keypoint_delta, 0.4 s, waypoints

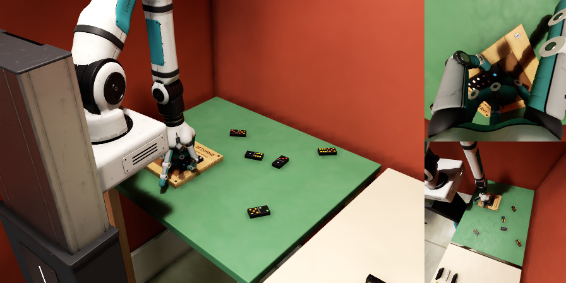R -113 753 1062, 12 99 -6, -70 12 70, 27, tips 0 -27 139, 113 -36 129, 11 15 132, -11 15 132, 20 7 93. Base. Camera 1535, -2 53 85, 100 3 0

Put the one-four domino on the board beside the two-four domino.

R500500500503499497497501503t500498500i499500501m501501500r499501500l500500500 B500500500
